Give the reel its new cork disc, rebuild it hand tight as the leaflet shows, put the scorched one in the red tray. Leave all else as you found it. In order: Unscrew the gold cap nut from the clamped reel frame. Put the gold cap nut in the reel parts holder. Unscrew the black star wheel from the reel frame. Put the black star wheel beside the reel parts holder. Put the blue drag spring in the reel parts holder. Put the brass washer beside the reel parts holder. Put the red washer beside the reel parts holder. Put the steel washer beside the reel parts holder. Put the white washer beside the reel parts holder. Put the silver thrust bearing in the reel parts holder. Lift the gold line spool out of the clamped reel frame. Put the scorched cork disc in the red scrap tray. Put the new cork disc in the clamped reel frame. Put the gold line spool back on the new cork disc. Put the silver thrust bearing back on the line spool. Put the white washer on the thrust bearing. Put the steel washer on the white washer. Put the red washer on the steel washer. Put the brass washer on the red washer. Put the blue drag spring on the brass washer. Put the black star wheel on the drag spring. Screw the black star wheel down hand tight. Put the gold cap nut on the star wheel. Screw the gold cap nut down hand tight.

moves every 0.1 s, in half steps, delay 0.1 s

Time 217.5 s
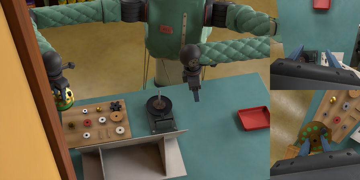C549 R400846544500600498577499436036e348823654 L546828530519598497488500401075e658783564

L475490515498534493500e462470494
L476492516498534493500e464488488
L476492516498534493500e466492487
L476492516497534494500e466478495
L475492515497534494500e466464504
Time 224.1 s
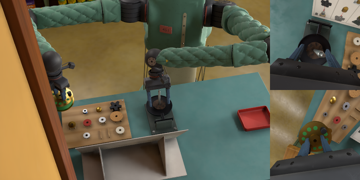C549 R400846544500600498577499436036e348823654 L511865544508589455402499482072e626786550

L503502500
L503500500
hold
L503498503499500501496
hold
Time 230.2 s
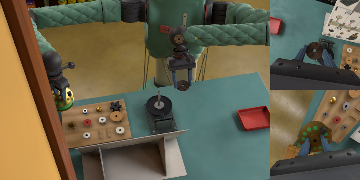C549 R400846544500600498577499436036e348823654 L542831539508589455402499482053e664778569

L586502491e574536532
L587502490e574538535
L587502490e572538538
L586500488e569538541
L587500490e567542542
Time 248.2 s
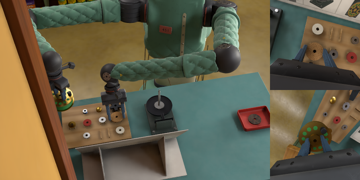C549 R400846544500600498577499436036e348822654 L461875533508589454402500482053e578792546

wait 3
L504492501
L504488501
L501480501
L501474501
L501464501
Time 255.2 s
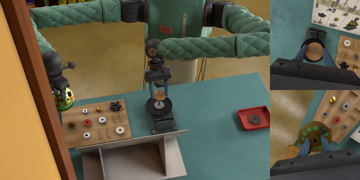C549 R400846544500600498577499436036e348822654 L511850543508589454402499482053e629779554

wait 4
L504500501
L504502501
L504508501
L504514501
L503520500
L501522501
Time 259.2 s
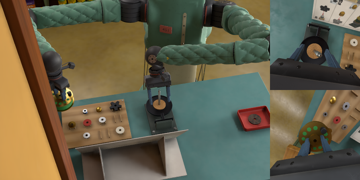C549 R400846544500600498577499436036e348822654 L511857543508589455402500482074e628783552

L501450501e500482508
L501448501e500478511
L501446501e502482510
L503446503e502484507
L503444503e502484507
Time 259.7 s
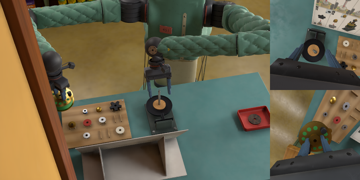C549 R400846544500600498577499436036e348822654 L511844543508589455402500482074e630776556

L501446501e499484507
L503446500e499486507
L506444497501496501504e500486508
L518450495503488503500
L534458491504478501500
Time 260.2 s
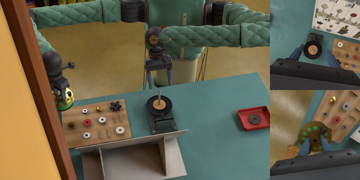C549 R400846544500600498577499436036e348822654 L513830542509589456403499478079e633771560

L545474488507472501497
L549488486509468503500
L551496485507468504500e523508502
L553498485507466504500e527508504
L552498486507466504500e526512502
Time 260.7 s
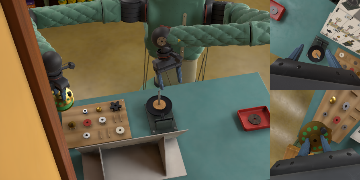C549 R400846544500600498577499436036e348822654 L527827538519593468415499447076e641771562

L549498483507468504500e526516502
R509492503 L549496483509466505500e526516502
R516490501 L548496485507466507500e526516502
R528484502 L546496486506468506500e524514501
R541478503 L545498485506468506500e523516502
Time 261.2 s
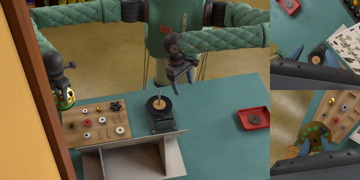C549 R404844544499600498577499436036e349821653 L540827533522596481436499423076e651774565

R557472504 L541498486504466507500e520514502
R564470506 L539498488504466507500
R571466504 L537498491504466507500
R572464506 L534502491503468506500
R572462506e520478456 L529502489503468506500
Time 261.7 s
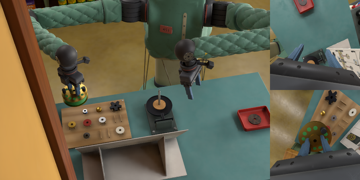C549 R420837545499600498577499436036e352817644 L549828530520597491461499408076e659777567

R572464506e523474456 L527500490502466507500
R576464504e524476451 L525500491502466507500e513508504
R579466504e527478449 L525500494502466507500e513506504
R578470503 L523500494502468507500
R581474503 L521500492502466507500
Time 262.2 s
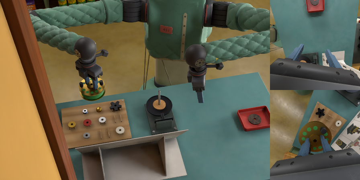C549 R443828546499600498577499436036e358810633 L555828527515599499495500400076e664778570

R581476503 L520500491499466507500
R578478503e533478448 L520502491499468507500
R578482503e536478448 L518502493499468507500
R581484503e540480447 L518502493499466507500
R578486503e540484447 L518502493499466507500e510508504
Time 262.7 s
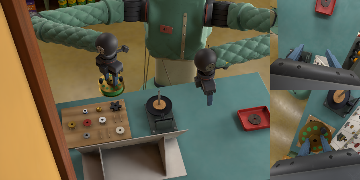C549 R464824546499600498577500436036e367803620 L560830524508600502527500404076e670780573

R579486501e543484447 L518500493497466506500e511504505
R581490503e544484445 L518500493497466506500e511506505
R579494504e546488447 L517502494497468506500
R579496504e547488448 L517500494497470506500
R578498505e548488449 L515500495496472504500
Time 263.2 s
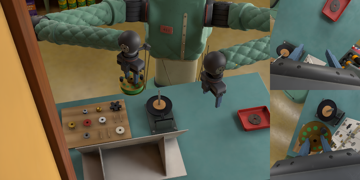C549 R484823546499600498577500436036e379798607 L564831522503600502553500415076e675781576

R576498504e550490451 L513500495496476504500
R574496504e551490452 L508498497497480503500
R574496504e551492452 L506498497499486501500
R568498501e551492455 L503498500499490501500
R551510502e539502465 L501498501499492501500
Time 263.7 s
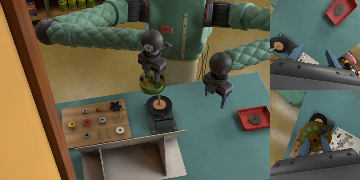C549 R506824546499600498577500436036e393793595 L567832521500600499568500426076e678781578

R531518502e524512475 L501498501499494501500
R513516501e511514486
R503510503
R499504504
hold
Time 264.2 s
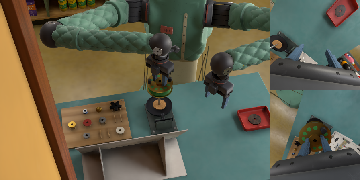C549 R510828546499600498577499436036e396794592 L567832521499600499569500428076e679782579

hold
R500498503
hold
hold
R497496503
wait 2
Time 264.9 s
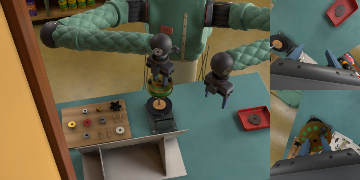C549 R510828546499600498577499436036e396794592 L567832521499600499569500428076e679782579

hold
R497496503 L497496503
R496496504 L494496503
hold
hold
L499498504
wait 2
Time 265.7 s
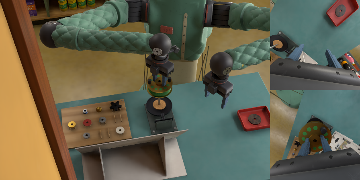C549 R509828546499600498577499436036e395794592 L566832521499600499569500428076e678782579

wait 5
R497498503
R497502503
R497504503
R499504501
R499506501
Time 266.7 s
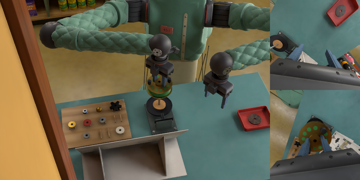C549 R509830546499600498577499436036e395795592 L566832521499600499569500428076e678782579

R499508504
R497508503
R497506503
R497508503
R499508501
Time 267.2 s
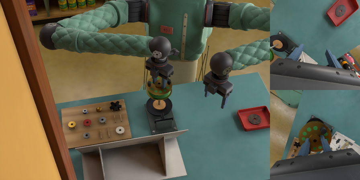C549 R509833546499600498577499436036e394797592 L566832521499600499569500428076e678782579

R500508503
R500508503
R500508503
R500506503
R499504504
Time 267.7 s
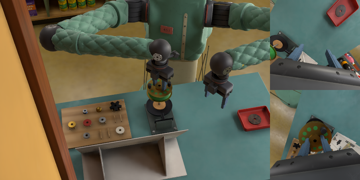C549 R509836546499600498577500436036e394798591 L566832521499600499569500428076e678782579

R497502503
hold
hold
R499496504
hold
hold
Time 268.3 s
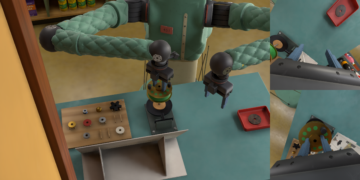C549 R509837546499600498577499436036e394799592 L566832521499600499569500428076e678782579

hold
R499498501
R499502501
R497510503
R497514503
R500518503
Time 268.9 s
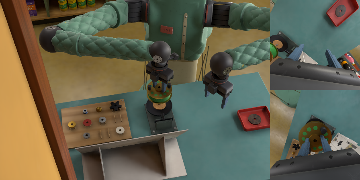C549 R509840546499600498577499436036e394800591 L566832521499600499569500428076e678782579

R500520503e501512493
R499520501
R499520501
R497522503
R499518501
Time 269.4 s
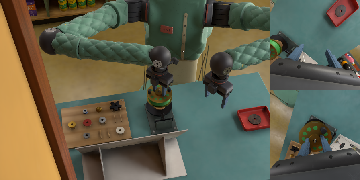C549 R509847546499600498577499436036e393803591 L567832521499600499569500428076e678781579

R499518501
R499520501
R499520501
R497518503
R497518503
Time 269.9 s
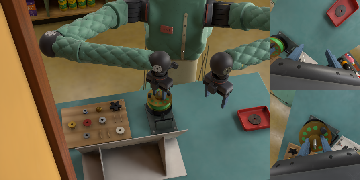C549 R509852546499600498577499436036e393807590 L567832521499600499569500428076e678781579

R497516503
R499510501
R500504503
R499500504
hold
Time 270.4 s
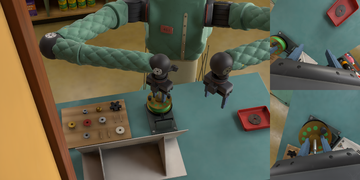C549 R509856546499600498577499436036e392808590 L566832521499600499569500428076e678781579

hold
hold
hold
R499498501500500500515
R499498501500500500513
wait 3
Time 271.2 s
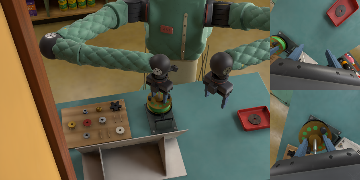C549 R509856546499600498577500436049e392808590 L566832521499600499569500428076e678781579

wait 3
R500494503
R500488503e503496500
R499480501
R497472503
R500460503
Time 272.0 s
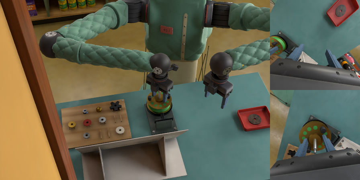C549 R509853546499600498577500436049e393806590 L567832521499600499569500428076e678782579

R500452503
R501446501
R500438500
R490438499e503476506
R479442493499500499503e496478510
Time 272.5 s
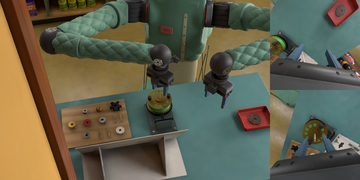C549 R509838546499600498577500436049e394799592 L567832521499600499569500428076e678782579

R456462485
R437486479500500500496
R426498473
R424496472
R424496472e469516526
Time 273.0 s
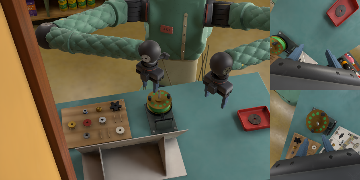C549 R495833540500600498577499436045e385801599 L566832521499600499569500428076e678781579

R427496472499500501497
R427498472
R426500473
R426506473
R429512473e476520519
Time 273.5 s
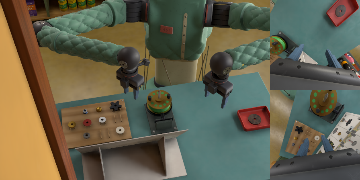C549 R472834531499600498577499436042e376805607 L566832521499600499569500428076e678782579

R430516472e481520517
R431520470500500500503e482524513
R436526474e485526510
R434530476499500501497
R436534480
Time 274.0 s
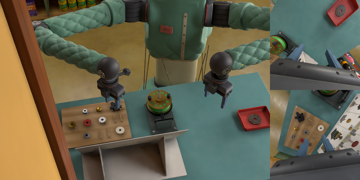C549 R456840524500600498577499436045e370810613 L566832521499600499569500428076e678781579

R437532479
R439534477500500500500
R436536477
R436536474
R443538476e494518503
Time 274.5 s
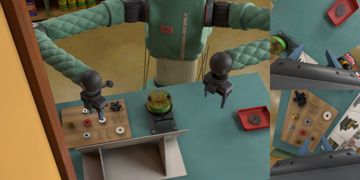C549 R436851516500600498577499437041e365817618 L566832521499600499569500428076e678781579

R454548481
R467552488
R481556493
R492556500
R497550503
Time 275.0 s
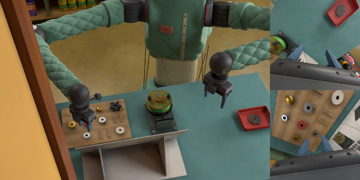C549 R428865513500600498577499437041e363823620 L566832521499600499569500428076e678781579

R501544501
R501536501
R501528501
R501518501
R503508500
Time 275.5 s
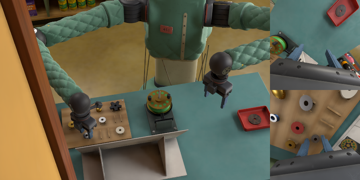C549 R428876513499600498577499436041e362828620 L566832521499600499569500428076e678781579

Re507498490
hold
R500498500
L501496501
hold
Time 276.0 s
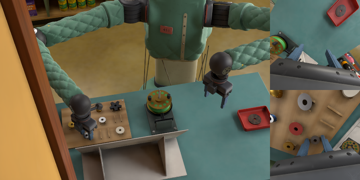C549 R428877513499600498577499437041e363827620 L566831521499600499569500428076e678782579

hold
hold
R500498500500500500495
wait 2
R500498503500500500495
hold
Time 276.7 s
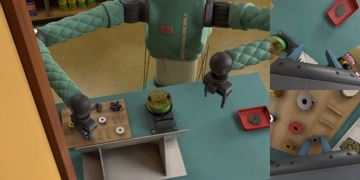C549 R428877512500600498577499437030e363827620 L566831521499600499569500428076e678782579

R501498501500500500495
hold
R501498501500500500495
hold
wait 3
R500492503
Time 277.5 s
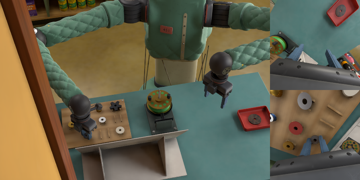C549 R427877512500600498577499437027e363827620 L566831521499600499569500428076e678782579

R500486503
R501476501
R501464501
R501452501
R501442501
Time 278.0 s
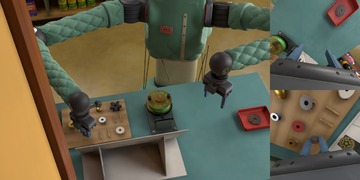C549 R427868512500600498577499437027e363825620 L566831521499600499569500428076e678782579

R506436503
R514436505
R529438511e515474481
R543440516
R557446521
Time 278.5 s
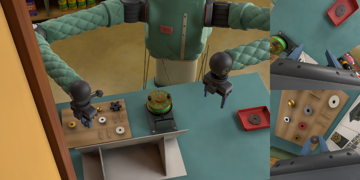C549 R433854514500600498577499437027e365818618 L566831521499600499569500428076e678781579

R566452527
R566458530
R567460531500500500500
R566460533e524478475
R567460531
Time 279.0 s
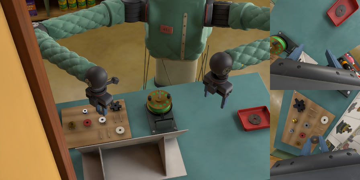C549 R452842523499600498577499437027e369812614 L566832521499600499569500428076e678781579

R569462530
R567464528
R566464530
R567466531
R569474533e531478471
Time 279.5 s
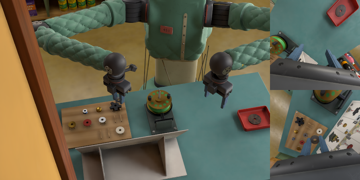C549 R469833529499600498577499437027e375806608 L566832521499600499569500428076e678782579

R570482534
R570486534
R570490534
R570494531
R571498532e537488464
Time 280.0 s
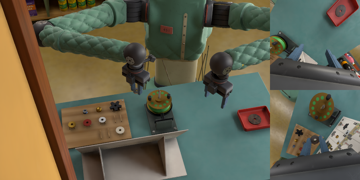C549 R491831539499600498577499437027e384801601 L566832521499600499569500428076e678782579

R573498534e539486465
R573496534e543488464
R570508531e543498464
R557520524
R531528513
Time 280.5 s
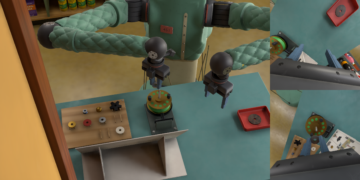C549 R508833546499600498577500437027e394797593 L567832521499600499569500428076e678781579

R510528507
R497520503
R497510503
R500504503
hold
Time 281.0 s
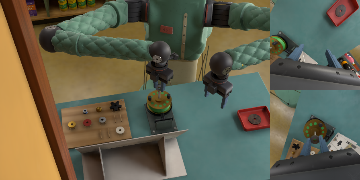C549 R509838546499600498577499437027e394800591 L566831521499600499569500428076e678781579

hold
hold
R497498503
hold
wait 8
R497500503
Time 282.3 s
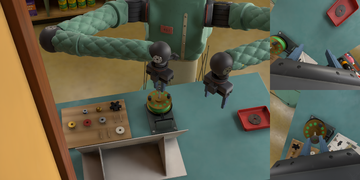C549 R509839546499600498577499437027e394800591 L567832521499600499569500428076e678781579

R497504503
R499508504
R499510504
R499510504
R500512503
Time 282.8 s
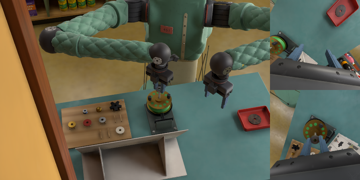C549 R509842546499600498577499437027e393801591 L566832521499600499569500428076e678781579

R499512501
R499512501
R499512504
R497512503
R497512503
